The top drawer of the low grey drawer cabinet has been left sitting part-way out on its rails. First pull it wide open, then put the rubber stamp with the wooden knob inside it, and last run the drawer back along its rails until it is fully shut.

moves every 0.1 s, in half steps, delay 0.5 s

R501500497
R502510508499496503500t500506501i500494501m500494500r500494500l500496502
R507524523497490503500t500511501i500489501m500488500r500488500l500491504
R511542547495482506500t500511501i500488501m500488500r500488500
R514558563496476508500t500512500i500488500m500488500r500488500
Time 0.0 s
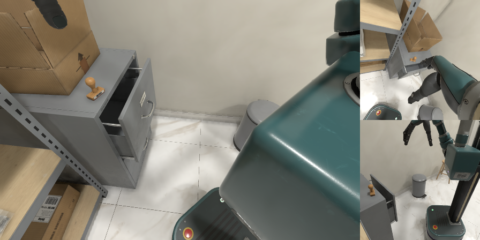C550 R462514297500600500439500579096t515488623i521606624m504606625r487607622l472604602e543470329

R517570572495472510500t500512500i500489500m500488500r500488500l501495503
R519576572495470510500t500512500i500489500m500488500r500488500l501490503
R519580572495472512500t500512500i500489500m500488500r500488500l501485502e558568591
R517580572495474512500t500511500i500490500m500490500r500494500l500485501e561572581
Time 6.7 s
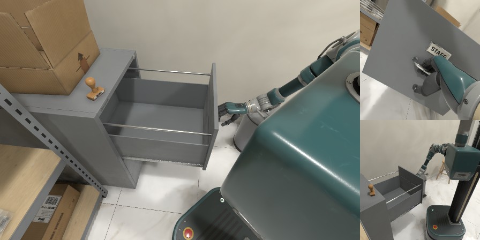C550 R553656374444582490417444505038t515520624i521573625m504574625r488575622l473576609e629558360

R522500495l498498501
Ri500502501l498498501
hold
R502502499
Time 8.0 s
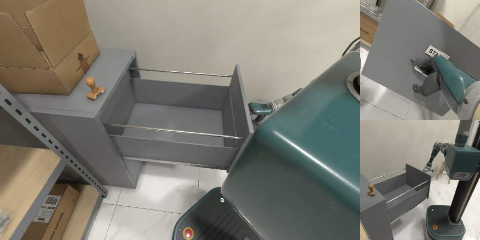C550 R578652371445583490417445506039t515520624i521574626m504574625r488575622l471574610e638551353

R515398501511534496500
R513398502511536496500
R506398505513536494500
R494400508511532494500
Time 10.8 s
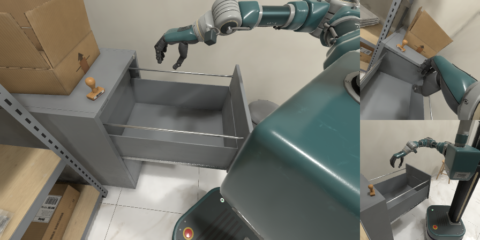C550 R487576374470595507408469523039t515520624i521574626m504574625r488575622l472576610e606540376

R389486481498496488500
R391488480501498489500
R398488482501500491500
R410490487501500491500
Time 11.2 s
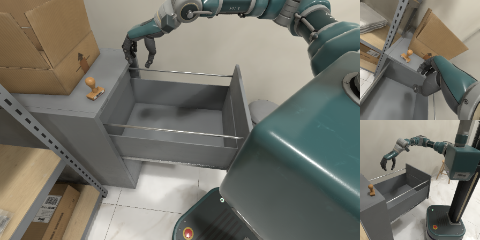C550 R464573369479598501404479518039t515520624i521574626m504574625r488575622l472576610e578535381

R432492490502502493500
R456496493503502497500
R480498496
hold
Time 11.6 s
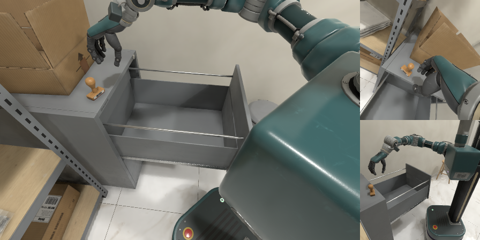C550 R440570365489599499402489515039t515520624i521574626m504574625r488575622l472576610e551531378

hold
hold
hold
hold
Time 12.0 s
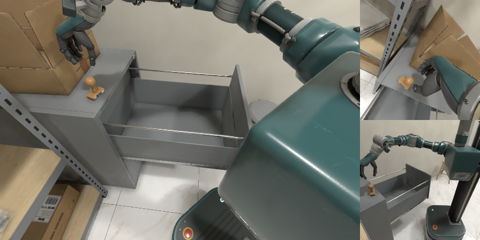C550 R425568362495600500401495516039t515520624i521574626m504574625r488575622l472576610e534529370

hold
hold
R499518496t500494500i500505500m500505500r500505500l500506500
R497536497t500489500i500511500m500511500r500510500l500512500
R496550499t501489500i500511500m500511500r500511500e496520501
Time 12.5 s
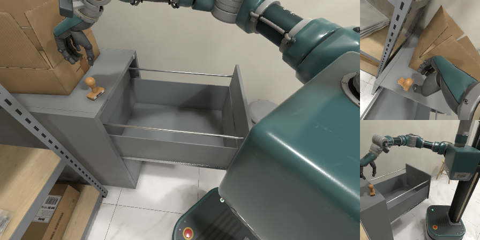C550 R425568362494600501401494516039t515520624i521574626m504574625r488575622l472576610e533529370

R494552500
R495554497t500497500l501502499
R497548497
R497540497l500501500
R499530498
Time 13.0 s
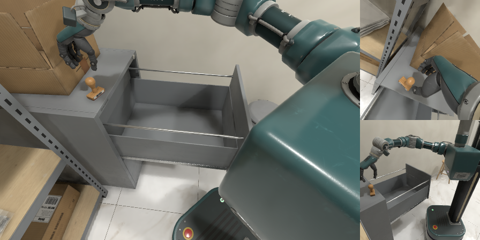C550 R424573362494600501401494516054t514513624i521582626m504581625r488582622l472585610e533531370

R499516498
hold
Rl500501500
hold
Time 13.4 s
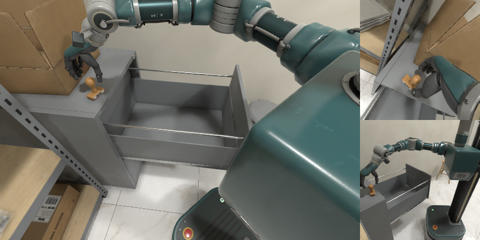C550 R423584362494600501401494516063t515508624i521586626m504586625r488587622l473589609e532536370

Rt500503500i500499500m500497500r500497500l500499500
Rt500508500i500493500m500492500r500492500l500493500
Rt500512500i500489500m500488500r500488500l500491500
Rt500511500i500489500m500488500r500488500l500493499
Rt500510500i500488500m500488500r500488500l499492499
Rt500509500i500493500m500495500r500494500l499490500
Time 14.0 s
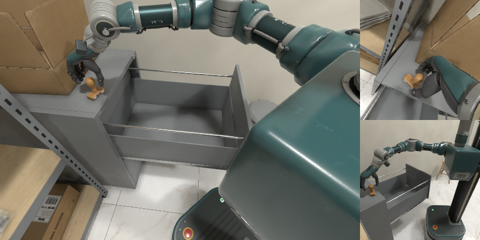C550 R423587362494600501401494516063t515508624i521586626m504586625r488586622l473589609e532538370

Rt500503500i500494500m500495500r500495500l500496500
Rt500503500m500498500l500495500
Rt500504499i500495499m500498499r500494500l500492500
Rt501512497i500493498m500497499
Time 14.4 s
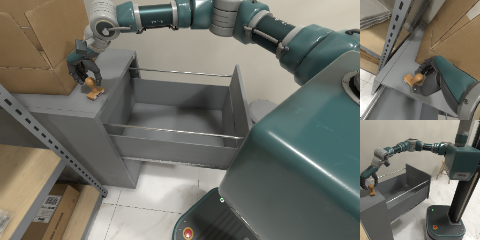C550 R423587362494600501401494516038t515520624i521574626m504572625r488573622l473578609e532538370

R499496498t501515496i500492498
R501484497t501512497i500494498m500497499
R503470497i499492498m500494498r500498500l500498500
R513464494
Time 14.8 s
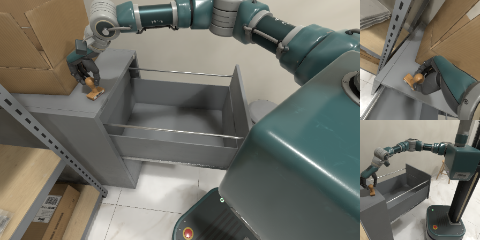C550 R423587362494600501401494516028t515525625i521567626m504567626r488566622l472570609e532538370

R523466493t501509498m500495499
R528476495i500493499
R523486495t501508498i500494499m501497499
R513494496t500506499i500495499
